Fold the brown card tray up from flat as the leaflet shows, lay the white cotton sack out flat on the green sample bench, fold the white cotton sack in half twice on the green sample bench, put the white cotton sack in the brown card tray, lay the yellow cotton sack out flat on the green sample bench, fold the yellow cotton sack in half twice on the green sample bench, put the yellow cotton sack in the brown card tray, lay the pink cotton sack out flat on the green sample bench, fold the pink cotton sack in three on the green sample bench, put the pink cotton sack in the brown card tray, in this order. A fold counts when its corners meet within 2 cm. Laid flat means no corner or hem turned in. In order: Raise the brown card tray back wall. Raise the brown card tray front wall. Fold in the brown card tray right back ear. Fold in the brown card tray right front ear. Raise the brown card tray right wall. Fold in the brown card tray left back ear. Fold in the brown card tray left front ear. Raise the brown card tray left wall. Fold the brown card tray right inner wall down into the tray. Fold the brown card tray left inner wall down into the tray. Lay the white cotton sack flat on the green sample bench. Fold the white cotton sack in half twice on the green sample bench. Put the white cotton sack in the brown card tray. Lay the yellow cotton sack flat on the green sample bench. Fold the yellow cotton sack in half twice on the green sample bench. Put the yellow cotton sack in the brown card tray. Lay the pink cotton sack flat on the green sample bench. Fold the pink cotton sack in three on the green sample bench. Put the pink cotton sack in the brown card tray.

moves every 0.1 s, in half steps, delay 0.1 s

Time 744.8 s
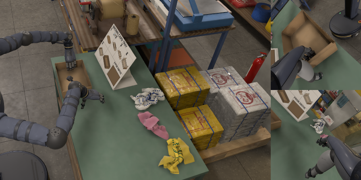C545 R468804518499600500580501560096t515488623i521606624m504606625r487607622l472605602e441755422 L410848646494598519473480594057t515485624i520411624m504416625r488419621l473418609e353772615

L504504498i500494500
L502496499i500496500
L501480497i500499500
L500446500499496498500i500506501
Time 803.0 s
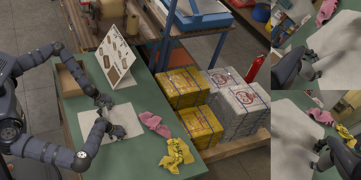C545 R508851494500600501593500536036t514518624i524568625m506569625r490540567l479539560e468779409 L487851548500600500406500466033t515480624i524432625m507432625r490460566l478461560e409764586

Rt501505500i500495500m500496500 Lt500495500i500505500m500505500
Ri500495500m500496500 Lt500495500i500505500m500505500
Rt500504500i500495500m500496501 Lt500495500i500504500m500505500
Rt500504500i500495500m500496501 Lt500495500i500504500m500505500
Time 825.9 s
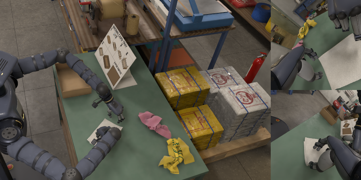C545 R487834474501600500455500589045t515517624i524576626m506577625r490540566l478539560e460778389 L502834517501600506412498547045t515483624i524423625m507423626r490460566l479461560e420764571

R486484487497550504500 L469484527497490504500
R487486488496550502500 L468486525497490504500
R488486490496552502500 L469486527500492504500e478472523
R487484488497552504500e476482467 L468486525500492504500
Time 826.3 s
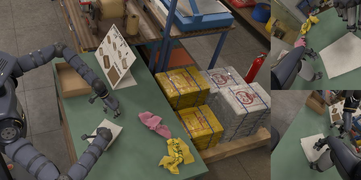C545 R484831471499600498487502599045t515517624i524576626m506577625r490540566l478539560e454775379 L496831522498600505409496542045t515483624i524423625m507423626r490460566l479461560e415759577

R486486487497550504500e477480472 L468484525497490504500
R486486487499550503500 L468484525497490504500
R486486489497552504500 L469486527500490504500
R487484488496552502500 L469484527500490504500
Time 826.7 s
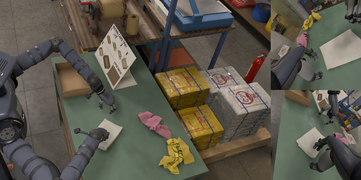C545 R481827468496600498530504595045t515517624i524576626m506577625r490540566l478539560e449772373 L488827528495600504406494534045t515483624i524423625m507423626r490460566l479461560e409754583

R487484488496552502500 L468486525497490504500
R487484488497552504500 L470484524497490504500
R487486488497550504500 L468486525499492503500
R487486488497550504500 L469486527499492503500
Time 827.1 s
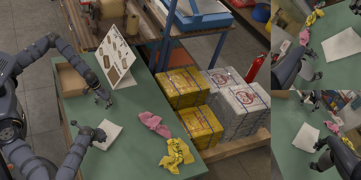C545 R478824466493600498564506577045t515517624i524576626m506577625r490540566l478539560e446770370 L481824534492600502404492527045t515483624i524423625m507423626r490460566l479461560e404750588

R487486488497552504500 L468486525498490505500
R487486488496550502500e510484511 L470486524498490505500e472482516
R491488491496540502500 L477488521499492503500
R492492493498528501500 L483492515
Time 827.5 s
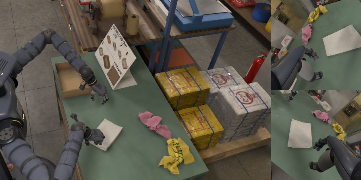C545 R476821463491600499587509548045t515517624i524576626m506577625r490540566l478539560e447769371 L475821539490599501403490520045t515483624i524423625m507423626r490460566l479461560e397747593

R496496497498516501500 L490496507501498502500
L496498502
R500500500
hold
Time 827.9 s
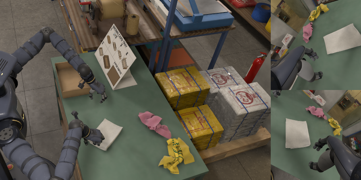C545 R475820463490599499592510539045t515517624i524576626m506577625r490540566l479539560e448768372 L473820541489599501402489519045t515483624i524423625m507423626r490460566l479461560e395746594

hold
hold
hold
R498500501
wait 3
R508516494505496493500
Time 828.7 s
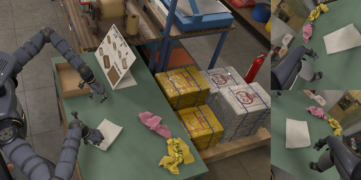C545 R475820463490599499591510539045t515517624i524576626m506577625r490540566l479539560e448768372 L473820541489599501402489519045t515483624i524423625m507423626r490460566l479461560e395746594

R517534489509492482500
R527554482514486470500
R534568478519484463500
R535576476520482460500
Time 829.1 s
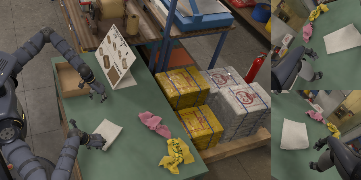C545 R480829460506600507588492546045t515517624i524576626m506577625r490540566l479539560e444772367 L473820541489599501402489519045t515483624i524423625m507423626r490460566l479461560e395746594

R533574476520482460500
R526562480517484467500
R520546486512488476500
R510528493506494486500
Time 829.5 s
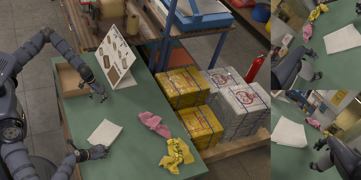C545 R487843456529593521576464554045t515517624i524576626m506577625r490540566l479539560e434779360 L473820541489599501402489519045t515483624i524423625m507423626r490460566l479461560e395746594

R503510496
hold
hold
R502496504500502504500t500504500i500495500m500497500 L518508486499504498500t500497500i500504500m500504500
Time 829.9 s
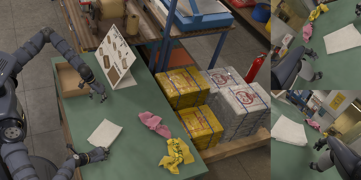C545 R488845456533592523574460554045t515517624i524576626m506577625r490540566l479539560e433780359 L473820541489599501402489519045t515483624i524423625m507423626r490460566l479461560e395746594

R504492507499506507500t500505500i500494500m500495500 L536516470499508498500t500495500i500505500m500506500
R507486510498510510500t500505500i500493500m500495500 L557526453498514496500t500495500i500505500
R509482513498512514500t500504500i500493500m500495500 L572534443499518494500t500495500i500505500m500506500
R508482516499514516500t500504500i500493500m500495500 L578538438499520494500t500496500i500505500m500506500e568540440
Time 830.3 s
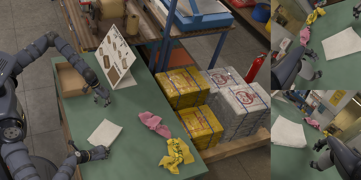C545 R489843457528594521579465550035t515521624i524570626m506572625r490540566l479539560e435780361 L482825533491600501404491527035t515479624i524429625m507429626r490460566l479461560e402750590

R507482514498514514500t500504500i500493500m500495500 L579536435498520492500t500496500i500505500m500506500e564542436
R507480514497514515500t500504500i500493499m500495500 L579536435498520492500t500496500i500505500m500506500
R507480514497514517500t500505500i500493499m500495500 L578536438498518492500t500495500i500505500m500506500
R506484517499516516500t500505500i500494500m500495500 L574536442500518491500t500495500i500505500m500506500
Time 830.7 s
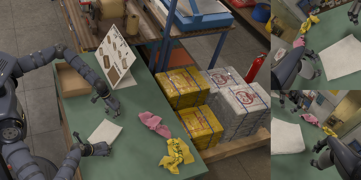C545 R490839460519597517588476542022t515526625i524561625m506566625r490540566l479539560e440779365 L500833519495600501409495541023t515474625i524435626m507436626r490460566l479461560e416760576

R508488521501518515500t500505500i500495500m500495500 L566534449501516493500t500495500i500506500m500506500
R508498529504528516500t500505500i500495500m500495500 L544526467500510496500t500495500i500506500m500506500
R508506538509536518500t500505500i500494500m500495500 L520520486t500495500i500506500m500506500
R508512546511540517500t500505500m500495500 L505516497t500495500i500506500m500506500
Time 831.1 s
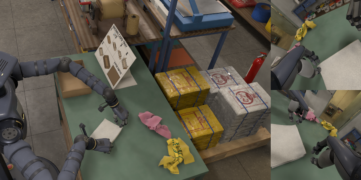C545 R492838466509598518596486525010t515532625i524554626m506559625r490540566l479539560e447779371 L511839509498600501413498549010t515468625i524442626m507444626r490460566l479461560e424773562

R508516546511542517500t500505500m500495500 L503516501499500498500t500495500i500506500
R507518541510540515500t499505500m500495500 L502518499t500495500i500505500
R507520532509532513500t499505500m500495500 L503522496t500495499m500501499e504510491
R506524517506520508500t500506500 L504526498t499495499i500502499e503508489
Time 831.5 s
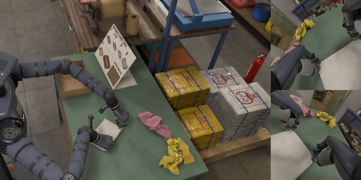C545 R493842475503597524600498495000t515538625i524550626m506553626r490540566l479539560e457782384 L512843509499600500413499550000t516462625i524448626m507449626r490460566l479461560e425776560

R505526504t500504499i499498499m500498499 L504528498t500496499i499503499m500502499r500500499
R504524498t501511496i498494498m500495497r500500498l500500498 L504524498t501490497i498505498m499505498r500500498l500499498
R505518497t502518492i497488495m499491495r500500497l501500497 L504516495t502483493i497510496m499510495r500500497l501500497
R506514495t503522490i496487494m499489494r500500497 L504510498t502479491i497512495m499511494r500500497l501500497
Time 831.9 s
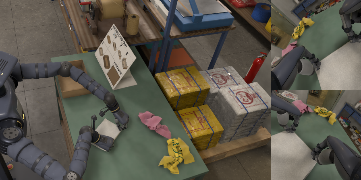C545 R495847476503597526599500488000t515542624i524549625m507550625r490540565l478539559e459785388 L513848509499600500413499549000t515459624i523451625m506450625r490460565l479461559e425779558

R507512496r500500497l501501497 L504512498r500500497l501499497
R505512497r500500497 L504508498t502480491m497510495r500500497l501500497
R504512498i496489495m497491495r500500497l500500498 L504508498r500500497l500500498
R505512497r500500497l500500498 L504510498r499500497l500500498e501518493
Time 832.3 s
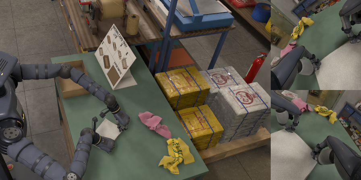C545 R496849476503597526599500489000t515543624i524548625m508549624r490540561l479540555e458787387 L514850508499600500413499549000t516458624i524452625m507452624r491460561l479460555e426780556

R507512496l500500498 L504514498r499500497l500500498e498524496
R504512495r500501497l500501498 L504516498l500499498e498522496
R504512495l500501498 L504516498r500499498l500499498e501518493
R504514495 Le498516496
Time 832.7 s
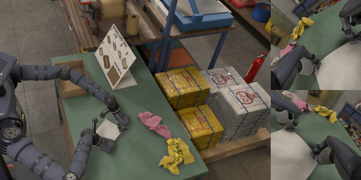C545 R497850475503597526599500489000t516544623i526547624m507548623r490540558l479540553e458787387 L514850508500600500413500549000t515458624i524453625m507453624r490460558l479460552e426784556

Rr499501499l500501499 Ll500499499
R503510496 L503514501r500499499
R503504496r500501499 L503508501e498514501
R504488495r500502499 L503492501r500498499e496508506
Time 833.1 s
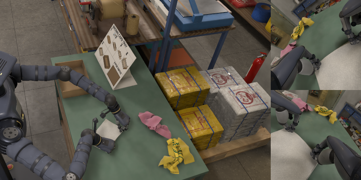C545 R497850475503597526599500489000t516544623i525546624m506548623r490541557l478541551e458787387 L515850508500600500413500549000t515458624i524453625m507453624r490459557l478459551e425785555

R503470496498500501500 L501472502e500494509
R495456496496492497500 L491456509500498500500e492474529
R484456490494482496500 L475452522499494498500
R470464481490470494500e482470464 L456460541500488500500
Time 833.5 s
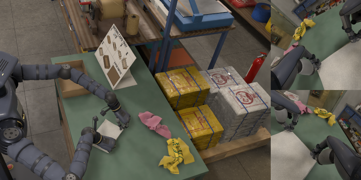C545 R497845474503597524600499491000t516544623i526547624m507549624r490543556l478542551e458784386 L514845508499600500413499549000t516457623i524452625m507453624r490457556l478459551e425784558

R464470478487460491500 L443468551500482500500
R460476475484454490500t501514494i496496498m499494497 L440470558500480500500i497508496m498507495
R460478473484454490500r500500501 L439470556501482502500
R461476473484454490500t502519491i495493496m499491495 L439470556501482502500i496508496m499508495
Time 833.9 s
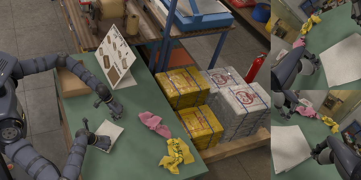C545 R489838468503599514597493523000t515544623i525548625m507549624r490543556l478542551e453779377 L502837520500600500407500537000t515456623i525452625m506453624r490457556l478459551e418775575

R462476474485456492500i496490495 L440472553501482502500e450466561
R467482479487464493500m498491495r500500499 L451476545500486500500
R477488485491474496500 L466484531500490500500i497511495m498507496
R489494492 L483494515
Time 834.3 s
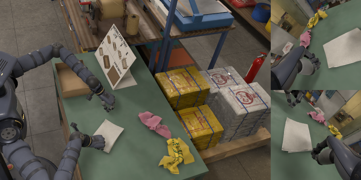C545 R481833463507600505585492551000t516544623i523550625m507549624r490543556l478541551e445776369 L490831531501600501403500525000t516456623i523450625m508453624r490457556l478459551e408769588

R499498498500496500500 L496498505
L501500502499500503500
hold
hold
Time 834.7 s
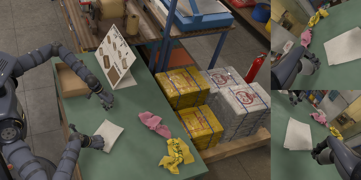C545 R481833462507600504583492555000t515545623i523550625m507549624r490543556l478541551e444776367 L489830532499600500403499524000t516456623i524450625m507453624r490457556l478459551e406768591

R507506505503510501500t502518492i497490496 L512506487500504500500t502483492i497510496
R519512511506520504500t501507497i499499499m500501499r500499502l500499501 L528514475500508500500t501493497i499501499m499498499r500501502l500500501
R531518516511532508500t500485501i502515501m500516501r500499504l500499503 L544522459500510500500t499515501i502485501m501482502r500501504l500501503
R540522520512540510500t500470502i501524501m501525502r500497507l501498507 L557528449500514500500t499530502i503471501m500471502r500503507l500501505
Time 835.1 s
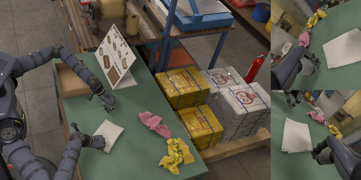C545 R483834464506600507589492546000t515545623i523552625m507551624r490542557l478541552e445776369 L493832528499600500404499528000t516455623i524448626m506450624r490458557l478459552e408769588

R540524522513544509500t500469502i502528501m501526501r500498507e536512544 L561530444500516500500t499530502i500475500m501478501r500502508l500501504
R540524522513544509500t500481500i499518499m499517500r500499505e533512544 L559532445500514500500i498484499m499483500r500501505
R540524522513544509500r500500502l500500502e532516544 L559530445499514498500l500500502
R536526522513542509500r500500502e528518542 L559530448499514498500r500500501
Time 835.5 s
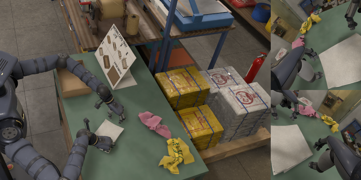C545 R491839469502599515598495518048t515515625i525579626m507577625r490540564l479539558e453779377 L504838518498600500407498537046t515484625i524422626m507425625r490460565l478460556e419776574

R530528519512534505500m500501500l500500501 L548532458499512498500t500501500i500499500
R522530511508524503500 L532534470501508497500l501501502
R510534506504512503500 L515536486501504497500
R501534502 L504536495
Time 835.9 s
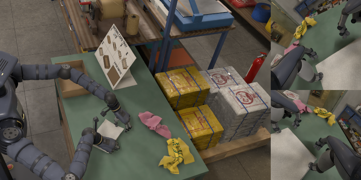C545 R498846473502597523600500491052t515513624i523581625m506580625r490540566l479539559e457783385 L515846508499600500411499545052t515487624i523420626m506419626r490460566l478460559e425783558

R498530501 L501530502
R498522501 L500522500
L498514501
R500512500
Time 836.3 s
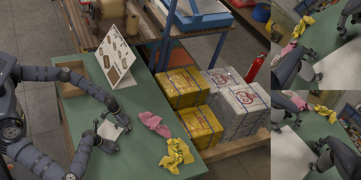C545 R498850473502597523600500490052t515514624i523581625m506581625r490540566l479539559e458786386 L515851507500600500411500546052t514487624i523420626m506419626r490460566l479461559e425787555

L502514504
hold
R500512500t499499501
L501512502t502501501
R500510500 L501510502
R500508500 L501508502
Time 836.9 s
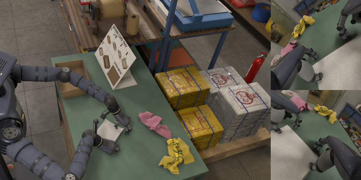C545 R498850473502597524600500491052t515514625i523581625m507580625r490540566l479539559e458786386 L515851507499600500411499546052t514486624i523420626m506419626r490460566l479461559e425787555

Rt499498500 Lt502501500
hold
hold
Rt499504500i500495500m500495500 Lt501495500i500505500m500505500
L501508502
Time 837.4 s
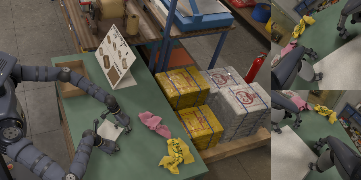C545 R498850473502597524600500490052t515514625i523581625m506580625r490540566l479539559e458786386 L515851508499600500411499546052t515487624i523420626m506420626r490460566l479461559e425787555

R499508498t500505500i500495500m500495500 Lt500495500i500505500m500505500
Ri500496500m500495500 Li500506500m500505500
R502508499t500504500i500495500m500495500 Lt500496500i500506500m500505500
Rt499505500i500496500m500495500 Lt501500500i500506500m500505500
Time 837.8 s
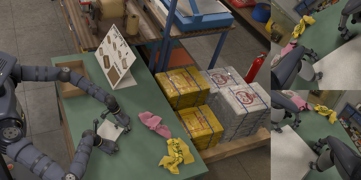C545 R498850473502597524600501491042t516517625i523574625m507574625r490540566l479539559e458786386 L515850508499600500411499546042t514484624i523427626m506427626r490460566l479461559e425787555

Ri500496500m500495500 Lt501500500i500506500m500506500
Rt499505500i500496500m500495500 Li500506500m500505500
Rt499505500i500496500m500495500 Li500506500m500506500
Rt499506499i500496500m500495500 L501506502i500506500m500506500
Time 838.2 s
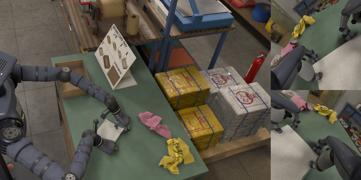C545 R498850473502597524600501491033t516520625i523569625m506567625r490540566l479539559e458786386 L515851508499600500411499546036t515485624i523435626m506433626r490460566l479461559e425787555

Rt499506499i500496500m500495500 Li500506500m500506500
Rt498506500i500496500m500495500 Li500506500m500506500
Ri500496500m500495500 Li500506499m500506499
Rt499504500i500495500m500495500 Li500507499m500506499
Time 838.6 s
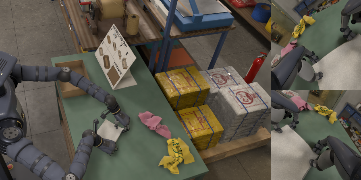C545 R498850473502597524600501491024t516524625i523564625m507562625r490540566l479539559e458786386 L515850508499600500411499546028t515484624i524442626m506441626r490460566l479461559e425787555

Rt499506500i500495500m500495500 Li500506500m500505500
Rt499507500i500495500m500495500 Lm500504500
Rt498507500i500495500m500495500 L500508500i500505499m500504500
Rt498508499i500495500m500494500 Li500506499m500505500
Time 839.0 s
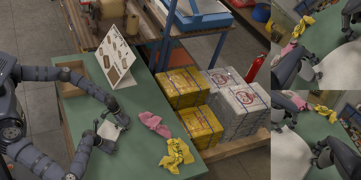C545 R498850473502597524600501491015t517527625i524558626m507556626r490540566l479539559e458786386 L515850508500600500411499546022t515484624i524448626m506447625r490460566l479461559e425787556

Rt498503499i500494500m500494500 L501508502m500505500
Ri500494500m500493499 Lt501494500i499501500m500501500
Ri500494499m499493499 Lt501488499i499502499m500502498
Rt499503499i500494498m499497499 Lt501483498i498504498m500504497r500500497l500500498
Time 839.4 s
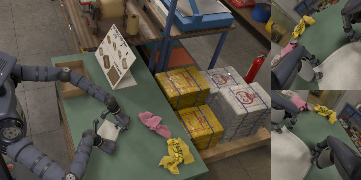C545 R498850473502597524600500491007t517529625i524552626m507550626r490540566l479539559e458786386 L515851508499600500411499546018t515484624i524452625m506451625r490460566l479461559e425787555

Rt499508498i499497498m499497498r500500499 Lt501483498l501500497
Rt499512497i499497498m500496497r500500497l500500498 Li499505498r500500497
Rt500514497i498496499m500495497l501500497 Lt501488498m499504499r500500497l501499498
Rr500500497 L501506502m499504499r500500497l500500498
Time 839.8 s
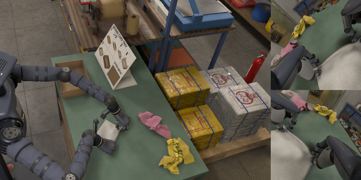C545 R498850473502597524600500491002t517532624i524549624m507548625r490540564l479539558e458786386 L515851508499600500411499546006t515475624i523454624m507453624r490460563l479461556e425787556

Rr500500497l501501497 Lt501489498m499505499r500500497l500500498
R502510499t499513497i499495498m499494498r500500497 Lr500500497l500500498
Rr500500497l500500498 Lt501488498l500499498
Ri499495498r500500497l500500498 Lm500505498r500499498l500499498
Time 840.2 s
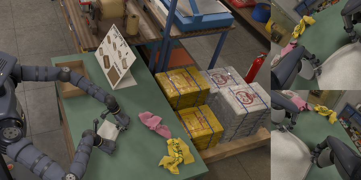C545 R498850473502597524600500491001t516532625i524549625m507548625r490540561l479540555e458786386 L515850508500600500411500546005t515474624i524454624m506454625r491460559l479460554e425787556

R501510497t500514496i498494498m498493497l500500498 Ll500499498
Rr500501498l500501498 Lt501488497r499499499
Rl500501498 Lr499499499l500499499
Rm500494497r500501499
